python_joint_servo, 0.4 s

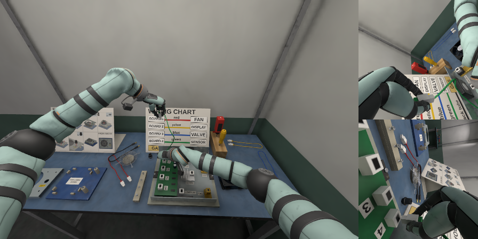R joints 63 17 -68 70 -147 33 150, 564 105 81, 59 6 -80, 5 99 11, 1, tips 12 30 104, 14 47 105, 6 38 52. L joints 78 50 -43 86 115 -84 -2, 569 105 359, 21 -2 -98, -30 95 -8, 0, tips 13 -31 104, 13 -49 105, 5 -37 53. Torso joints 296. Base. Camera 124 4 643, 82 3 -57, 3 -100 0
right.servo_j([1.108, 0.289, -1.196, 1.223, -2.565, 0.584, 2.616])
right.gripper.move(0.001)
right.move_thumb(0.012, 0.030, 0.104)
right.move_index(0.014, 0.047, 0.105)
right.move_middle(0.006, 0.038, 0.052)
left.servo_j([1.365, 0.869, -0.757, 1.495, 2.015, -1.459, -0.038])
left.gripper.move(0.000)
left.move_thumb(0.013, -0.031, 0.104)
left.move_index(0.013, -0.049, 0.105)
left.move_middle(0.005, -0.037, 0.053)
torso.move(0.296)
base.move(0.000, 0.000, 0.000)

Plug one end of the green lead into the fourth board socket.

right.servo_j([1.103, 0.289, -1.195, 1.224, -2.571, 0.582, 2.617])
right.gripper.move(0.000)
right.move_thumb(0.017, 0.055, 0.092)
right.move_index(0.018, 0.022, 0.092)
right.move_middle(0.006, 0.037, 0.053)
left.servo_j([1.356, 0.873, -0.755, 1.506, 2.006, -1.452, -0.045])
left.move_thumb(0.017, -0.058, 0.091)
left.move_index(0.019, -0.022, 0.092)
base.move(0.000, 0.000, 0.001)
